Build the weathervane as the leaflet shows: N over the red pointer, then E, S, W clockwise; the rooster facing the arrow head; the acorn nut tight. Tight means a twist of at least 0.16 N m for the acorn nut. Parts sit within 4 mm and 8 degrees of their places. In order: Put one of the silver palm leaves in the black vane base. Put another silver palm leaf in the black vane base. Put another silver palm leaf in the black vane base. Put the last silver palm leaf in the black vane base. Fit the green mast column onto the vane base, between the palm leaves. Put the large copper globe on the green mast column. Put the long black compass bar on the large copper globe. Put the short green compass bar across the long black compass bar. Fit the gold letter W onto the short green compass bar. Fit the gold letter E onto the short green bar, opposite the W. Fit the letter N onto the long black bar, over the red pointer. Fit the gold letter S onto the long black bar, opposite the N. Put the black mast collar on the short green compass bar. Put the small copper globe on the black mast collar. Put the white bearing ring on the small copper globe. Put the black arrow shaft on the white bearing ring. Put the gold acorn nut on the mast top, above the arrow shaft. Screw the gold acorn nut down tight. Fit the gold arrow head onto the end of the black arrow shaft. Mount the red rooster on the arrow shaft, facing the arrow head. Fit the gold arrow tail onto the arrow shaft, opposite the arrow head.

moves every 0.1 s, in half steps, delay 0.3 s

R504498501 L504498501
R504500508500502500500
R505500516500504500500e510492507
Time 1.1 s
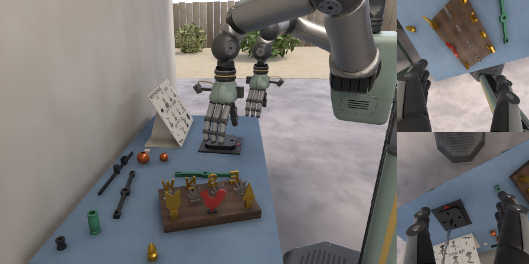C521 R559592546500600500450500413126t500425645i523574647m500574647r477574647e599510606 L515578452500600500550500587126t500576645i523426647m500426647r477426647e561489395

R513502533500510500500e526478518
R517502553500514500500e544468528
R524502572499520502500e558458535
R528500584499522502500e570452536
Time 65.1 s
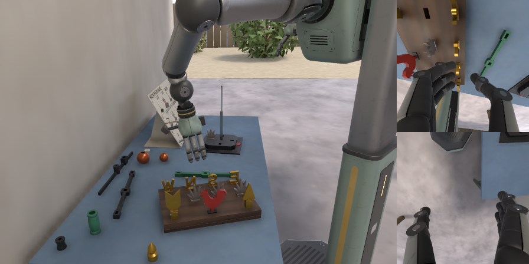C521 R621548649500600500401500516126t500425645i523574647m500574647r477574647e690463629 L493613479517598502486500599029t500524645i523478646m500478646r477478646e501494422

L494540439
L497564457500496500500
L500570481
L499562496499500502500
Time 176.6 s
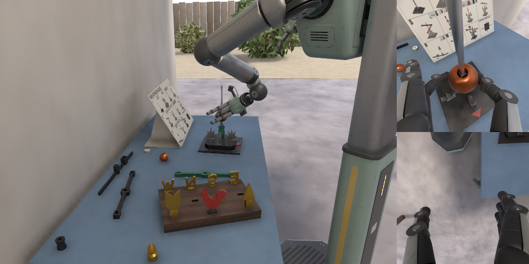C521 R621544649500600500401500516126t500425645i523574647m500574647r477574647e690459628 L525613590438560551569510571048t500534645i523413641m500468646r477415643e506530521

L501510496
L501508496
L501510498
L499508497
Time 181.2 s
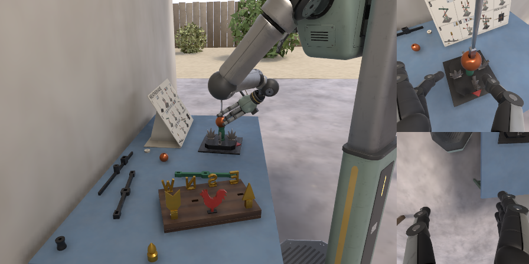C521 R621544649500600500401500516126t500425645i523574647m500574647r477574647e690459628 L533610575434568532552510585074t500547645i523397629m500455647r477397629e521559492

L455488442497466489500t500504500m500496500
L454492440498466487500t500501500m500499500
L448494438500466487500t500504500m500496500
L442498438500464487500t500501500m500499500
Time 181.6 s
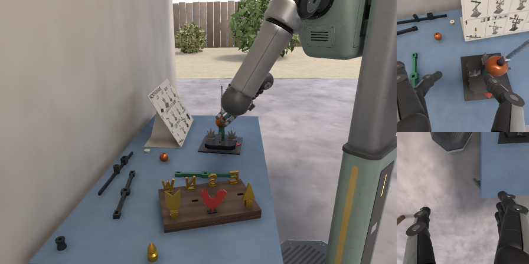C521 R621545649500600500401500516126t500425645i523574647m500574647r477574647e690459629 L525607563435575513529509595081t500550645i523397629m500452647r477397629e529566477

L440500437500466487500t500504500m500496500
L438500437500466487500t500501500m500499500
L436502436502466488500t500504500m500496500
L434504436502466488500t500501500m500499500
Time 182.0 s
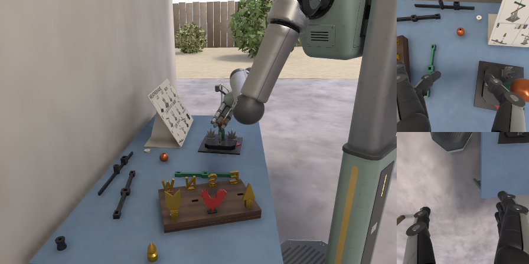C521 R621544649500600500401500516126t500425645i523574647m500574647r477574647e690459629 L513607549443582496504508600086t500552645i523397629m500449647r477397629e537569466

L433504433504466489500t500505500m500496500
L433502433504466487500t500501500m500499500
L432502435504468487500t500505500m500496500
L434502437505468489500t500501500m500499500
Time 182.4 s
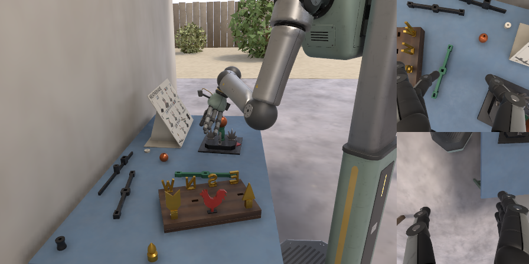C521 R621544649500600500401500517126t500425645i523574647m500574647r477574647e690459629 L498608535455588484479507597091t500555645i523397629m500446647r477397629e546571460

L432502437505466489500t500505500m500496500e518508529
L434500437507466490500t500501500m500499500e513508546
L434500436507466492500t500504500m500496500e506508556
L434500436507466492500t500501500m500499500e490502553
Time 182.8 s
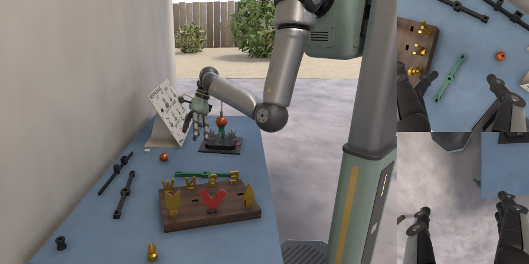C521 R621544649500600500401500516126t500425645i523574647m500574647r477574647e690459629 L484609520469593478456507589097t500558645i523397629m500443647r477397629e553573464

L434498436509466490500t500505500m500496500e474498549
L433498433509466490500t500502500m500499500e464494543
L437502434509466492500t500505500m500496500e454490534
L436502436511466493500t500501500m500499500e449484522
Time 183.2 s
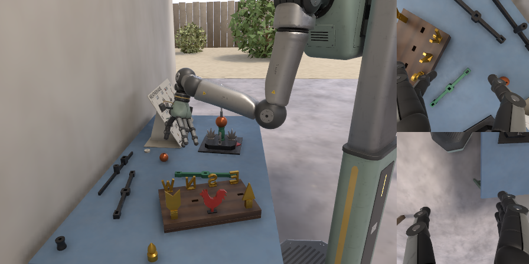C521 R621544649500600500401500516126t500425645i523574647m500574647r477574647e690459629 L470609506483596478435506575103t500561645i523397629m500441647r477397629e552574475

L441500440510470495500t500504500m500496500e447482515
L450498447508474496500t500501500m500499500e448482513
L467500465505482497500t500504500m500495500e462486507
L482498478504490499500t500507500m500493500e477492501
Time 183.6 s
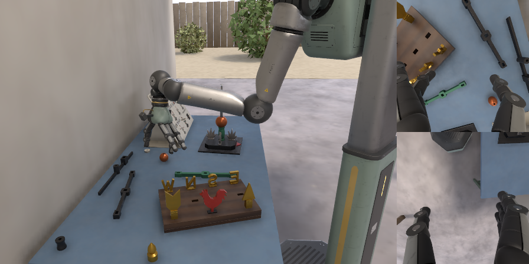C521 R621544649500600500401500516126t500425645i523574647m500574647r477574647e690459629 L456610493494598483418505557109t500564645i523397629m500438647r477397629e542571482

L493498487t500510500m500490500e489496501
L499498496t500507500
hold
Lt500501500
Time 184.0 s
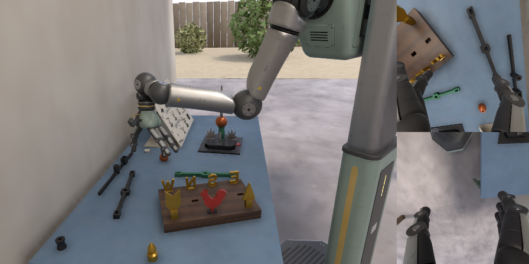C521 R621544649500600500401500516126t500425645i523574647m500574647r477574647e690459629 L451610487497599486413505550125t500572645i523397629m500429647r477397629e536569483

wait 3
L502500501
hold
hold
L501498498
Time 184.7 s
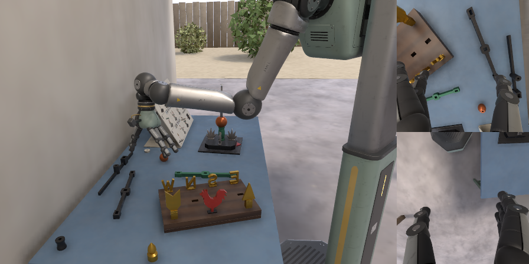C521 R621544649500600500401500516126t500425645i523574647m500574647r477574647e690459629 L451610487497599485413505550126t500576645i523397629m500426647r477397629e536569483

hold
Li500501501r500501501
Li500508507r500508507
Li500518513r500518513
Li500524515r500524515
Lr500520511
Li500513506r500513506
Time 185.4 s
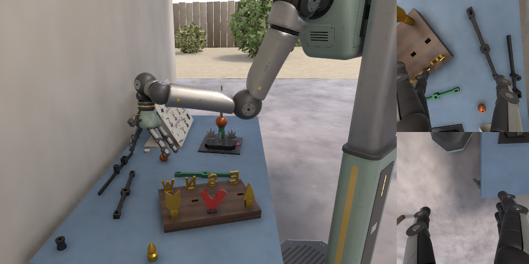C521 R621544649500600500401500516126t500425645i523574647m500574647r477574647e690459629 L451610488497599485414505550126t500576645i523401633m500426647r477401633e536569483

hold
hold
hold
L497502495500496500500t500499500m500501500
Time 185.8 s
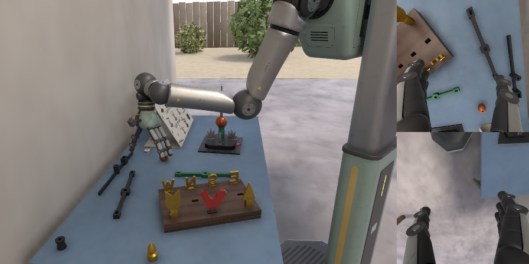C521 R621544649500600500401500516126t500425645i523574647m500574647r477574647e690459629 L451610488497599485414505550126t500576645i523424646m500426647r477424646e536569483

L492506491501494498500t500495502i500503501m500503501r500503501
L486512485503490499500t500499500i500502500m500501500r500502500e477490499
L479516479504484499500t500497500i500505500m500504500r500505500e470486497
L472522475507480498500t500494499i500507499m500507499r500507499
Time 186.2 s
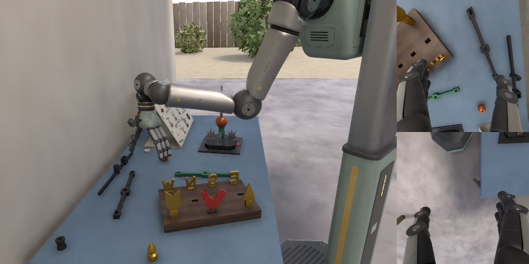C521 R621544649500600500401500516126t500425645i523574647m500574647r477574647e690459629 L450611487498599485413505548126t500575645i523426647m500426647r477426647e535569482

L467524471507480498500t500491499i500509499m500509499r500509499
L468526469507478498500t500491499i500510499m500510499r500510499
L467524471507478498500t500492499i500510500m500510499r500510500
L467524473506478500500t500493500i500510500m500510500r500510500
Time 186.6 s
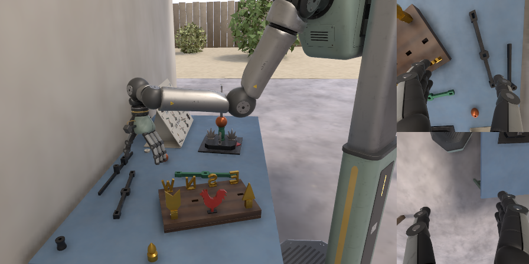C521 R621544649500600500401500516126t500425645i523574647m500574647r477574647e690459629 L445615483501599489407505537118t500569646i523433647m500433647r477433647e528565480

L465526472506478500500t500493500i500511500m500510500r500511500e455472469
L468528473506480500500t500493500i500511500m500511500r500511500
L471530472506480500500t500492499i500511500m500512500r500511500
L474534475504482499500t500492499i500511500m500512500r500511500
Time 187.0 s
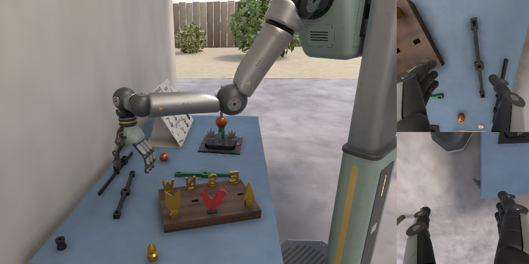C521 R621544649500600500401500516126t500425645i523574647m500574647r477574647e690459629 L437622477504600494402505521097t500560645i523446646m500446647r477446646e520560473

L477538480504484501500t500491500i500512500m500511500r500512500
L484542485501488503500t500491500i500512500m500511500r500512500
L487544488501490503500t500490500i500512500m500512500r500512500
L492542491501492503500t500490500i500512500m500512500r500512500
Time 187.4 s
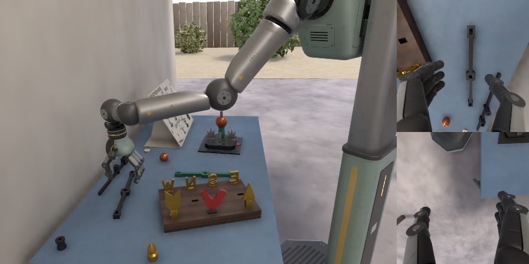C521 R621544649500600500401500516126t500425645i523574647m500574647r477574647e690460629 L431629472506600499400506507074t500551645i523459646m500459647r477459646e512554468

L496536492499494502500t500490500i500505500m500505500r500505500
L498524493500496500500t500489500i500505500m500505500r500505500
L499512497500496500500t500489500r500502500e479478500
Lt500491500i500501500m500501500r500501500e487486500
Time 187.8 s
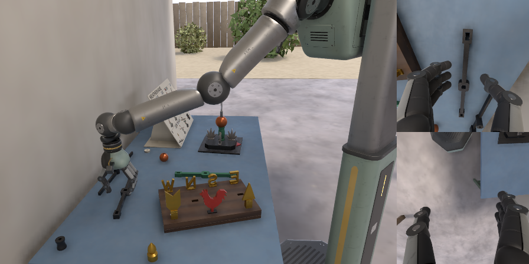C521 R621544649500600500401500516126t500425645i523574647m500574647r477574647e690460629 L428639469505600500400505500051t500541645i523473646m500473647r477473646e507549466

Lt500493498i500505499m500505499r500505499
Lt500499500i500501500m500501500r500501500
L503498499t500497500
Lt500496500i500501500m500501500r500501500
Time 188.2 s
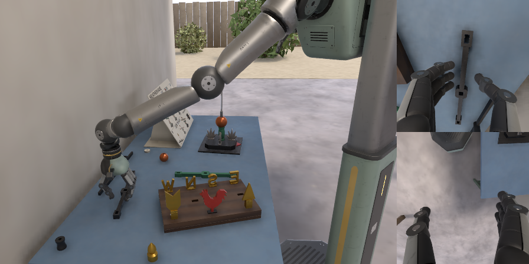C521 R621544649500600500401500516126t500425645i523574647m500574647r477574647e690459629 L427642469506600500400506498037t500530645i523476646m500476647r477476646e504546466

Lt500488497i500505499m500505499r500505499
Lt500499500i500499500m500499500r500499500
Lt500501501
L504496501
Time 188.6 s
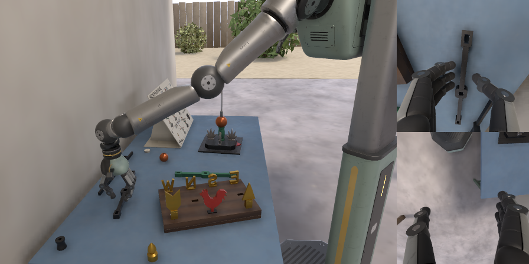C521 R621544649500600500401500516126t500425645i523574647m500574647r477574647e690459629 L427642469505600500400505498028t500524644i523479646m500478646r477479646e504546466

L506496502
hold
hold
hold
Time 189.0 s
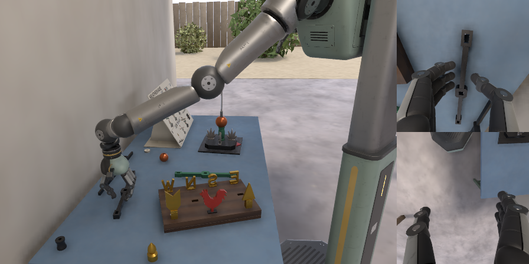C521 R621544649500600500401500516126t500425645i523574647m500574647r477574647e690459629 L427642469505600500400505498031t500525645i523477646m500477646r477477646e505547466

hold
L503500499t500499500m500501500r500501500
L503504499
L503506499t500498500i500501500
L503508499i500501500
L501512498t500494499i500503500m500502500r500502500
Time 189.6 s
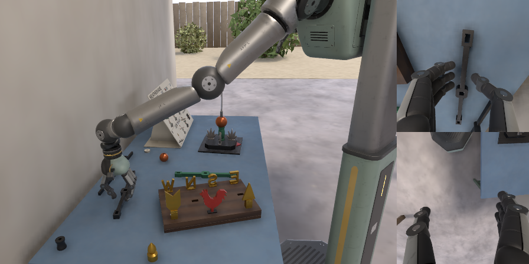C521 R621544649500600500401500516126t500425645i523574647m500574647r477574647e690459629 L428643469505600500400505498030t500525645i523477646m500477646r477477646e504546466

L503514499t500498500i500502500
L502512501t500497499i500501500m500501500r500501500
L504512499t500493498i500503499m500504499r500503499
L503508499t500501500i500499500m500499500r500499500
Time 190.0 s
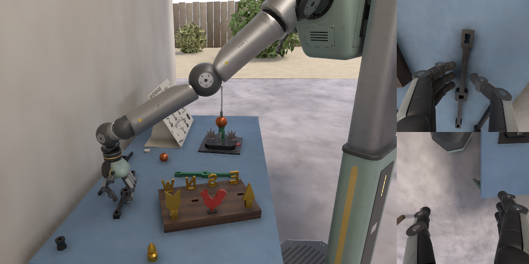C521 R621544649500600500401500516126t500425645i523574647m500574647r477574647e690459629 L427646469505600500400505498025t500521645i523479646m500479646r477479646e502543467

L503504499t500497499i500501500m500501500r500501500
L502500501t500503501i500500501m500500501r500500501
hold
Lt500503501
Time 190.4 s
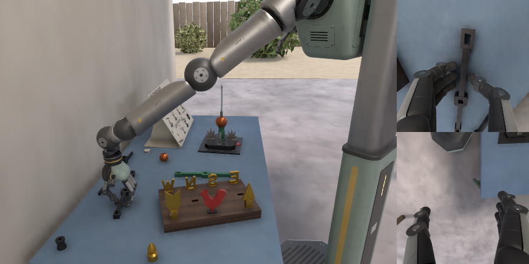C521 R621544649500600500401500516126t500425645i523574647m500574647r477574647e690459629 L427648469505600500400505498022t500519644i523480646m500480646r477479646e499540469

Lt500504502
hold
Lt500502501i500502500m500502500r500502500
Lt500497501i500505500m500505500r500505500
Li500505500m500505500r500505500
Lt500496501i500505500m500506500r500505500
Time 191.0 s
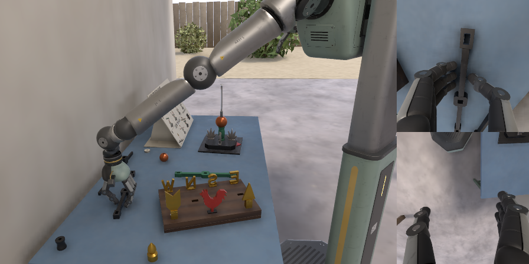C521 R621544649500600500401500516126t500425645i523574647m500574647r477574647e690459629 L427648469505600500400505498021t500519644i523480647m500480647r477480647e499540469

Lt500496500i500505500m500506500r500505500
Lt500495500i500505500m500506500r500505500
Lt500495500i500505500m500506500r500505500
Lt500499500i500505500m500501500r500501500
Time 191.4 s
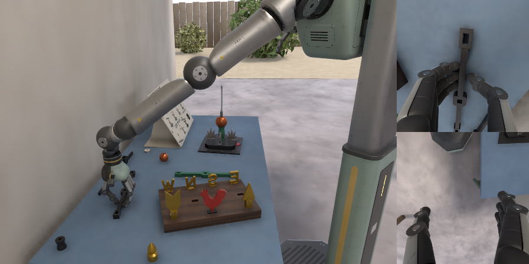C521 R621544649500600500401500516126t500425645i523574647m500574647r477574647e690459629 L427648469505600500400505498012t500516645i523486647m500486647r477486647e499540469

Lt500495498i500502499m500504498r500503499
Lt500486494i500506497m500508496r500507497
Lt500478489i500510495m500513495r500512495
Lt500476487i500512494m500514494r500513494
hold
Lt500477488i500511495
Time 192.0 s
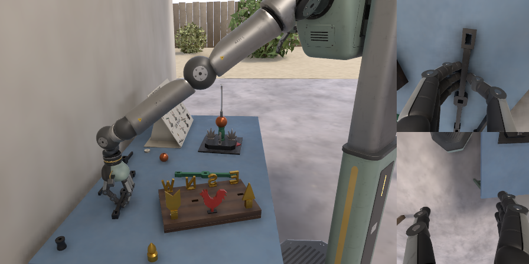C521 R621544649500600500401500516126t500425645i523574647m500574647r477574647e690459629 L427648469505600500400505498007t500514645i523490647m500489647r477489647e499540469

Lr500512495e497496501
Le491486501
Le486480504
L504494501500502500500e484476503
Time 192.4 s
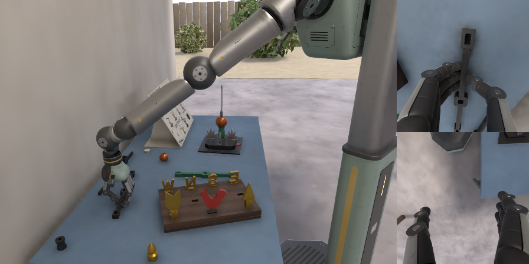C521 R621544649500600500401500516126t500425645i523574647m500574647r477574647e690459629 L427648469505600500400505498006t500513644i523490646m500490647r477489646e498539469

L506486502e481472500
L503466499e481468494
L503446499e479462493
L503430499501500503500e478460495
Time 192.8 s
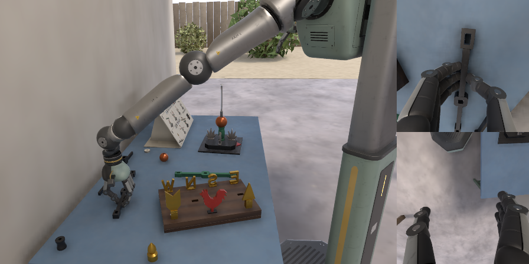C521 R621544649500600500401500517126t500425645i523574647m500574647r477574647e690460628 L427647469505600500400505499006t500513644i523490646m500490647r477489646e495534469

L503422497e488470486
L507416498503498499500
L512416502503498497500
L516418503
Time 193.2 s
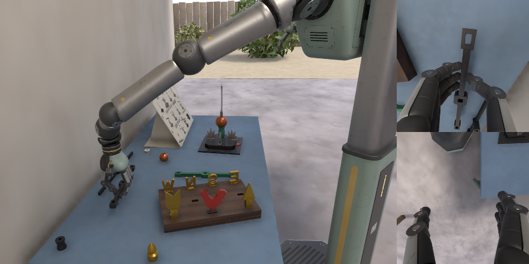C521 R621544649500600500401500516126t500425645i523574647m500574647r477574647e690459628 L426635469503600499400503499006t500513644i523490646m500490647r477489647e491527467

L517418507501498498500
L517422514500496500500e500470452
L522432524502494501500e493450448
L535442528503492499500e494446452
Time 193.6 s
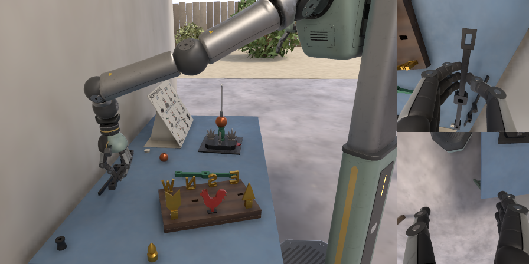C521 R621544648500600500401500516126t500425645i523574647m500574647r477574647e690459629 L429618469505600499400505497006t500513644i523490646m500490647r477489647e493526454

L543448536503488499500e500452460
L550450543503486499500e500458466
L552452548503486499500e500462473
L552450550503484499500e498464480
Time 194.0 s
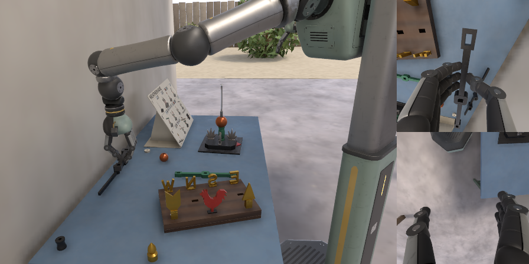C521 R621544649500600500401500516126t500425645i523574647m500574647r477574647e690459629 L435605475504600499401504490005t500513644i523490646m500490647r477489647e493515442

L553448552503484499500e498464487
L554452550502484501500e496466492
L552454548502484501500e495466496
L555456546503484499500t500479489m500514494r500513494e494468500
